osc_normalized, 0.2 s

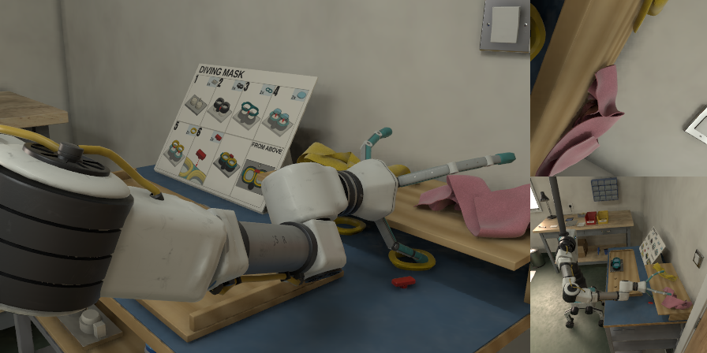R 810 -468 136, 99 -5 -10, 10 0 99, 175, tips 0 -124 183, 108 62 182, -107 62 182. Base. Camera 89 -921 380, 60 75 -28, 78 -63 1

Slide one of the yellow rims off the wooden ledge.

[-0.003, -0.085, -0.003, 0.000, 0.000, 0.000, -1.00, 0.000, 0.000, 0.000, 0.000, 0.000, 0.000, 0.000, 0.000, 0.000, 0.000, 0.000, 0.000]
